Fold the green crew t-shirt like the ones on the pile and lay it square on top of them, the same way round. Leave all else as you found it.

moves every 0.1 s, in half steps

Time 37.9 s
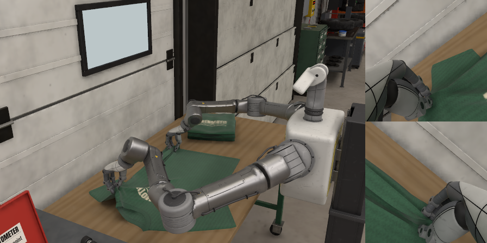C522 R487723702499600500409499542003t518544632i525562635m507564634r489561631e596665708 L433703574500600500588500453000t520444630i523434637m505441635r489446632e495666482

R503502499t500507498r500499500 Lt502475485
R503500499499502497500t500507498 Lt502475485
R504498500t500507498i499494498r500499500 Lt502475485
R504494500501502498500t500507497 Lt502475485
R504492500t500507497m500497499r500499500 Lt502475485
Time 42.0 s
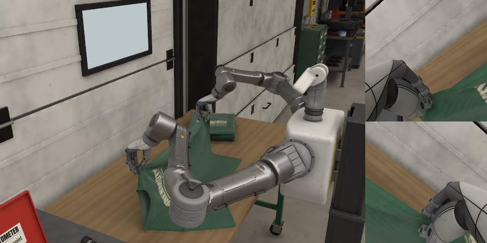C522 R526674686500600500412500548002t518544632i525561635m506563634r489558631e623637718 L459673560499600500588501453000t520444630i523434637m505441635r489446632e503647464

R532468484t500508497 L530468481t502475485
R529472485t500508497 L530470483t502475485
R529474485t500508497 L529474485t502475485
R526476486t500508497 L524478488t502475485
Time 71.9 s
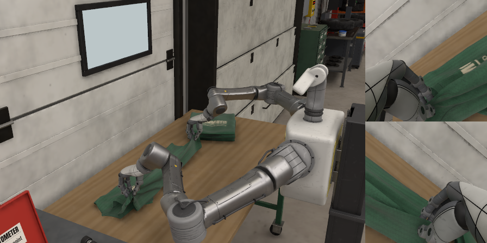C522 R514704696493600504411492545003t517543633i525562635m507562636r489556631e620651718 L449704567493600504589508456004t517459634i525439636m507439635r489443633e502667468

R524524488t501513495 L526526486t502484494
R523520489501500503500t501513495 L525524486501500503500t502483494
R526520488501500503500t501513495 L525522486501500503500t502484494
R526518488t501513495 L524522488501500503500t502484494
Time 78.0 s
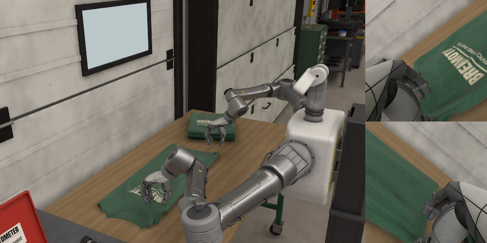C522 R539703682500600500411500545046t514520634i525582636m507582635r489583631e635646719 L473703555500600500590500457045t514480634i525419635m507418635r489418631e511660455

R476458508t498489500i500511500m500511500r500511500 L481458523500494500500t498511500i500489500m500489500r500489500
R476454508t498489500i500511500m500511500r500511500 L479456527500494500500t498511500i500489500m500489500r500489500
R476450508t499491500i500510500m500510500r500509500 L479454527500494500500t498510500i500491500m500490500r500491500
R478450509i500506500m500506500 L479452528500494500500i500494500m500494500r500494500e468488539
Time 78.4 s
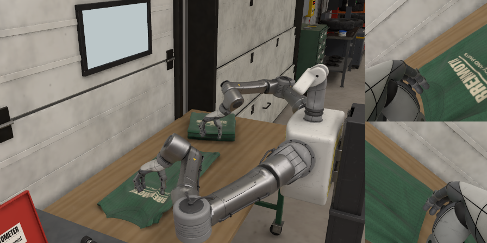C522 R534694684500600500411500545072t511507634i525595636m507595635r489596631e631643719 L469694561501600500592499462071t511493634i525406636m507405635r489405631e505659462

R478456509 L479454527500494500500
R478458509 L482456525499494502500
R480464508 L486462520499494502500
R485466505 L487466517
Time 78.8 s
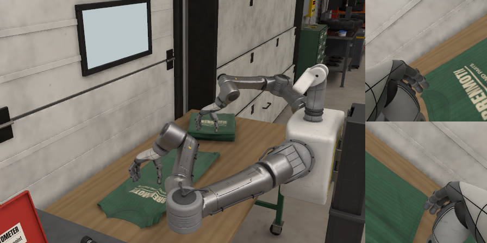C522 R529686686500600500411500545074t511506634i525596636m507596635r489597631e628640719 L465686566501600499594499466075t511495634i525404636m507404635r489403631e500656469

R490478503 L491478512502498501500
hold
R503498499
L503498499
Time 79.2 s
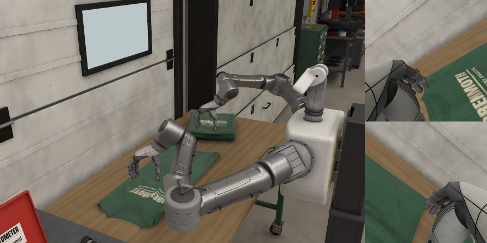C522 R528684686500600500411500545075t511506634i525596636m507596635r489597631e627639718 L464684567500600500594500466075t511495634i525404636m507404635r489403631e498656471

R503498499
hold
hold
R501500498
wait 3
B499497504
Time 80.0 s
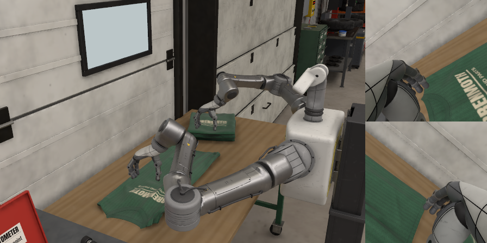C522 R528684686500600500411500545075t511506634i525596636m507596635r489597631e626639718 L464684567500600500594500466075t511495634i525404636m507404635r489403631e498656471

B498490514
B496480527
B494470540
B493461551
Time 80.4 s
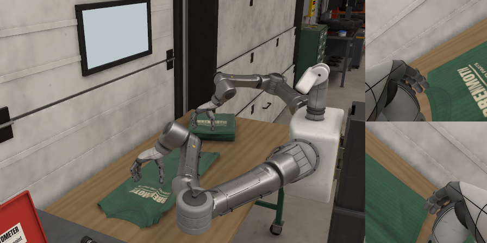C522 R524684684500600501408500538075t511506634i525596636m507596635r489597631e620639724 L468684561500600500596500473075t511495634i525404636m507404635r489403631e510656468

B492453561
B491447570
B491443576
B491441579
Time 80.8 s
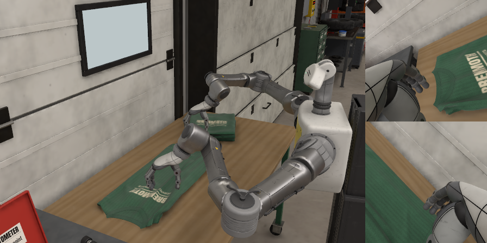C522 R516684680500600500403500523075t511506634i525596636m507596635r489597631e601639736 L482684549500600500599500489075t511495634i525404636m507404635r489403631e542656464

B491441580
B491441579
B491444575
B492448569
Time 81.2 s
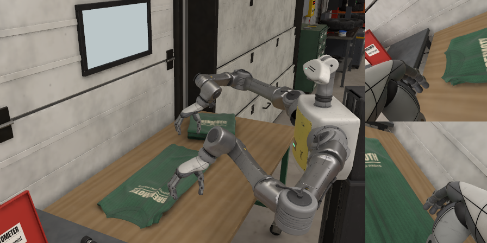C522 R505684671500600500400500498075t511506634i525596636m507596635r489597631e577639746 L505684536500600500599500514075t511495634i525404636m507404635r489403631e580656467

B492454561
B493462551
B495472538
B496481526
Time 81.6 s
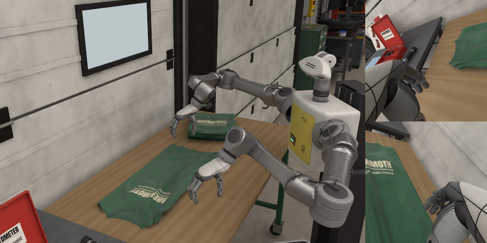C522 R500684665500600500402500482075t511506634i525596636m507596635r489597631e559639749 L520684531500600500596500529075t511495634i525404636m507404635r489403631e605656474

B498491513
hold
hold
R503498499
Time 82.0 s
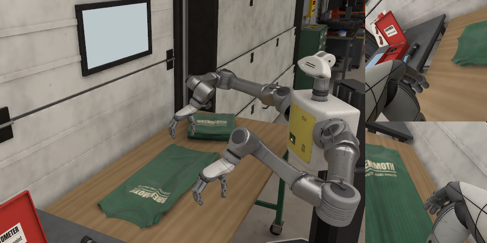C522 R499684663500600500402500480075t511506634i525596636m507596635r489597631e556639749 L522684529500600500595500531075t511495634i525404636m507404635r489403631e608656476

hold
hold
hold
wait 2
R503498497498500499500
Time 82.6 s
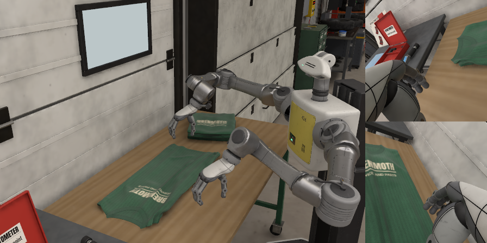C522 R499684663500600500402500480075t511506634i525596636m507596635r489597631e557639749 L522684529500600500595500531075t511495634i525404636m507404635r489403631e608656476

R507500492495498496500
R511504481490498492500
R518508468481496489500
R526506454472496483500e495518496
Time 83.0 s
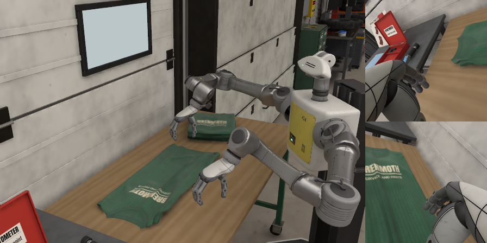C522 R501685660504600495402503479075t511506634i525596636m507596635r489597631e556641749 L522684529500600500595500531075t511495634i525404636m507404635r489403631e608656476

R530502443465496479500e495518496
R534498432458496474500e492524493
R537490424450498469500e491534495
R534474421441502463500e494542493
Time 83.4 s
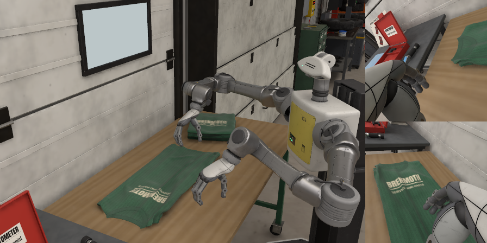C522 R508684644523591466405514474075t511506634i525596636m507596635r489597631e555646748 L522684529500600500595500531075t511495634i525404636m507404635r489403631e608656476

R527460421434506459500e496550494
R514442422428512454500e495550492
R498428431423518450500e500556496
R472414449418526446500e502564494
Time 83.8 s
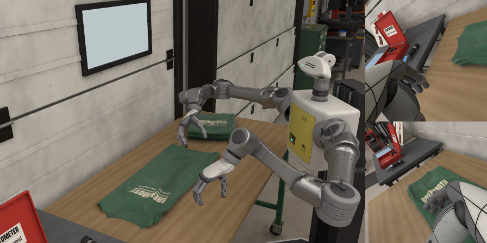C522 R512675628541561432409528470075t511506634i525596636m507596635r489597631e554655747 L522684530500600500595500531075t511495634i525404636m507404635r489403631e608656476

R440406471415534443500e505568493
R408412500413544436500e507572492
R376428531413552429500e510572491
R349452561413558423500e512574490
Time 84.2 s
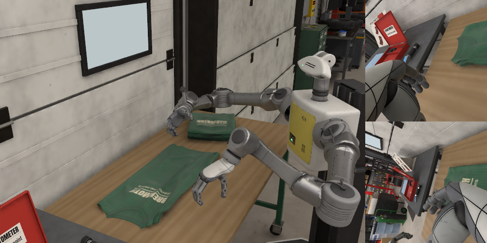C522 R498654623531494405417547470075t511506634i525596636m507596635r489597631e555667745 L522684529500600500595500531075t511495634i525404636m507404635r489403631e608656476

R343478584416558416500e511568487
R354496589416552405500e506558483
R375502577413538395500
R398506556410524387500
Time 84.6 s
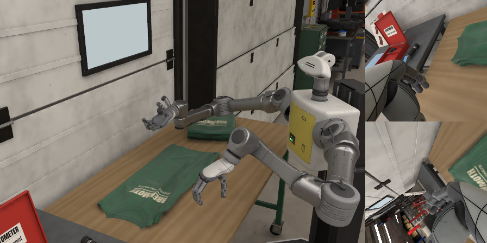C522 R462647642467437430450574456075t511506634i525596636m507596635r489597631e557678743 L522684530500600500595500531075t511495634i525404636m507404635r489403631e608656476

R416518537406514384500
R433536520406508384500
R445558505410504386500e482518468
R456572492417504386500e478510466
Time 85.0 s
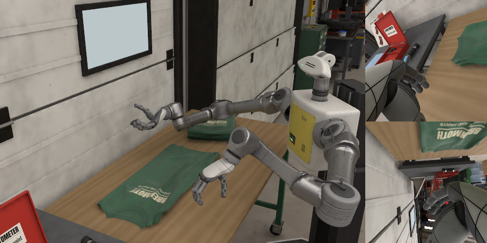C522 R444655649415454473501549413075t511506634i525596636m507596635r489597631e553681737 L522684529500600500595500531075t511495634i525404636m507404635r489403631e608656476

R468582477426506383500e473500464
R478584466439510383500e468490460
R495584456451510386500
R515576448461510392500
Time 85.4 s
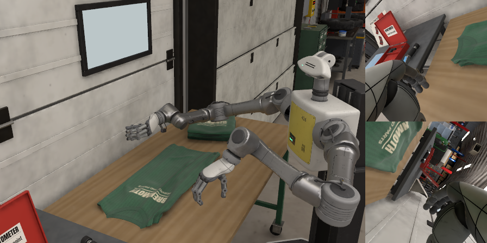C522 R438676643404523485514495401075t511506634i525596636m507596635r489597631e548680730 L522684529500600500595500531075t511495634i525404636m507404635r489403631e608656476

R535568445469508395500
R550556446476508399500
R557542455485510403500
R551526476495514411500e466446464
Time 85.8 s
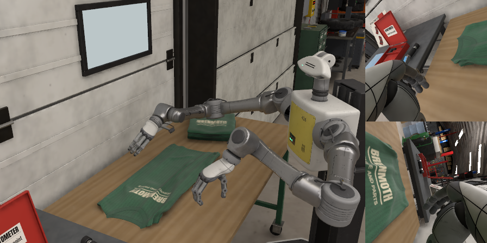C522 R446690633434573481498473404075t511506634i525596636m507596635r489597631e542673723 L522684529500600500595500531075t511495634i525404636m507404635r489403631e608656476

R535508502503518422500e468438467
R518492526510522438500e473438471
R507484539514522450500e476442472
R501478543515522461500e481448476
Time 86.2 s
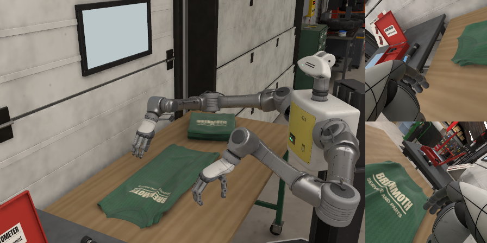C522 R454692636481598491470486406075t511506634i525596636m507596635r489597631e536661719 L522684529500600500595500531075t511495634i525404636m507404635r489403631e608656476

R501476539511520470500e487458482
R501478532510516478500
R501482526508512484500
R501488515505508491500
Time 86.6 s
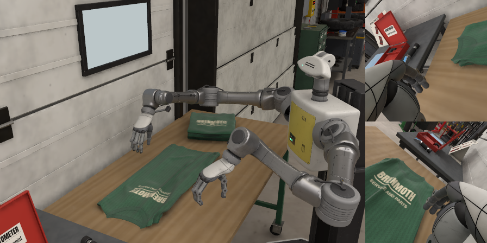C522 R454689643499600499457499410075t511506634i525596636m507596635r489597631e535654717 L522684529500600500595500531075t511495634i525404636m507404635r489403631e608656475

hold
hold
hold
R504502501 L497496525500496500500
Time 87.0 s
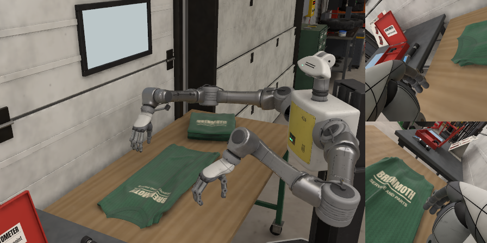C522 R454688643500600500456500410075t511506634i525596636m507596635r489597631e535653716 L522684529500600500595500531075t511495634i525404636m507404635r489403631e608656475

R504506501 L493496548500494500500
R501510503 L488496566500492500500
R499510504 L486496572500490500500
R501510503 L487496576500490500500
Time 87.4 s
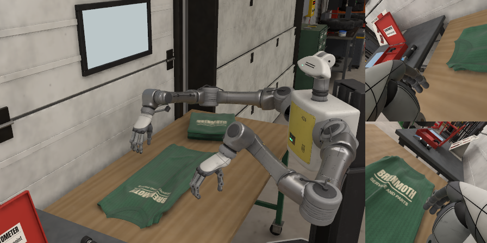C522 R454690644500600500456500410075t511506634i525596636m507596635r489597631e535654716 L520684541500600501593500537075t511495634i525404636m507404635r489403631e596659482

R504512501 L486494578500488500500e422492548
R504514501 L485494582500488500500e424466549
R504514501 L483496581498486499500e425452553
R502514501 L483500585500486500500e427450558
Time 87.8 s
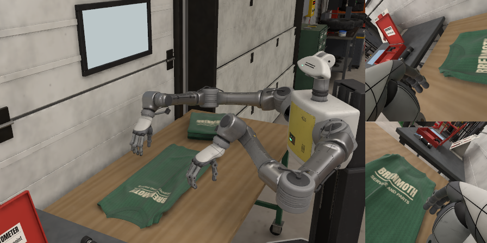C522 R454693644500600500456500410075t511506634i525596636m507596635r489597631e535656717 L516683557500600500589500545075t511495634i525404636m507404635r489403631e581654492

R502514501e496506492 L484504588500486500500e429450565
R502516501 L485506586500486500500e433450567
R503516499 L486506584500484500500e437448571
R503518499 L483508581501484503500e444448577
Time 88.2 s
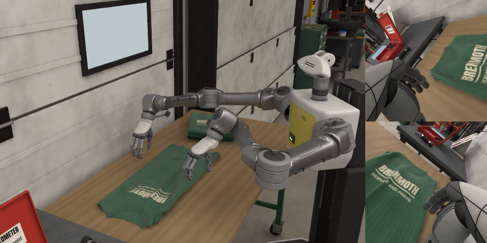C522 R454697644500600500456500410075t511506634i525596636m507596635r489597631e535656717 L513685575500600500584500555075t511495634i525404636m507404635r489403631e567642506

R503520499 L482512578502484501500e450450577
R502518501 L482516577500484500500e455450581
R503516499 L484518573500484500500e460450585
R504518500 L486522567500484500500e467452584
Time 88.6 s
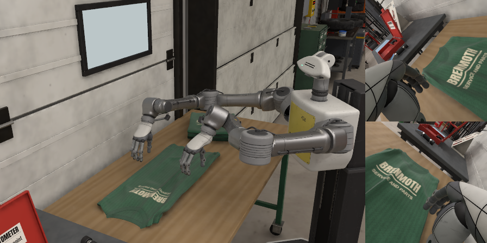C522 R454701644500600500456500410075t511506634i525596636m507596635r489597631e535659717 L508689591500600500576500564075t511495634i525404636m507404635r489403631e557632524

R503518499 L488522562502484501500e472458581
R503518499 L491524559501484503500e476468583
R503518499 L492526555501482503500e477496575
R504516500 L492528550500484500500e477520566
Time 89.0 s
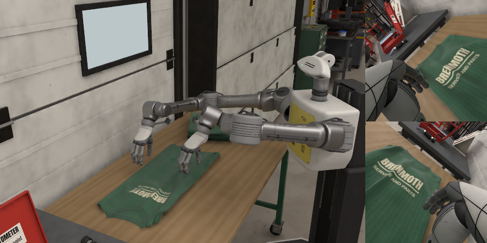C522 R454706644500600500456500410075t511506634i525596636m507596635r489597631e536661717 L506694604500600500568500573075t511495634i525404636m507404635r489403631e552625540

R503514499500500500500 L492530544500484500500e480528559
R503516499 L494534540502484501500e484530556
R503518499 L493534536501486503500e487526553
R503516499500500500500 L494536532499486502500e491514552
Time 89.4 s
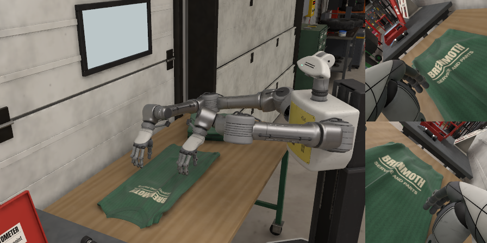C522 R454709644500600500456500410075t511506634i525596636m507596635r489597631e536663717 L504701613500600500559500581075t511495634i525404636m507404635r489403631e549630552

R503512499 L496534528500486500500e493506553
R503512499 L495534524502488501500e494512545
R503512499 L497532518502488501500
R504512500 L497530514499488502500
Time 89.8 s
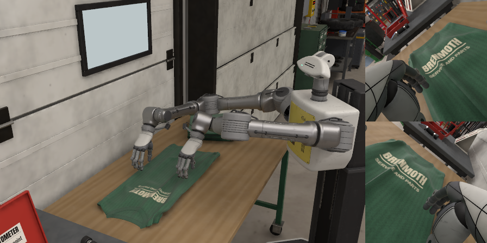C522 R454713644500600500456500410075t511506634i525596636m507596635r489597631e536665716 L502709618500600500551500586075t511495634i525404636m507404635r489403631e548632561

R503508499 L496528511499490502500
R503508499 L498526510500492500500
R503508497 L500522506500492500500
L501514503
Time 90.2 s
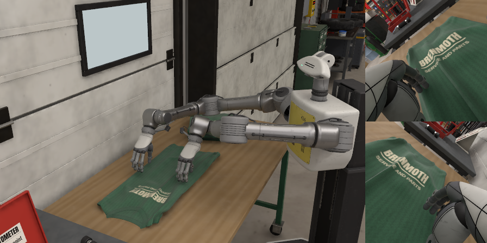C522 R454715644500600500456500410075t511506634i525596636m507596635r489597631e536666716 L501715621500600500545500589075t511495634i525404636m507404635r489403631e547637566

L502504501
hold
hold
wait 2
L501498496
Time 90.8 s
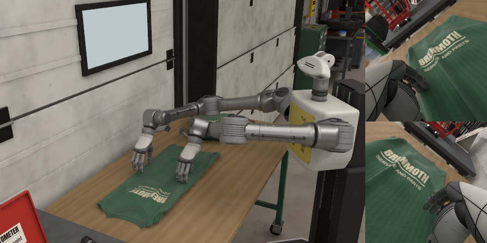C522 R454715644500600500456500410075t511506634i525596636m507596635r489597631e536666716 L501715621500600500545500590075t511495634i525404636m507404635r489403631e547638567

R503496497
hold
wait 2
R503500499 L503502497
R503504499 L503506497
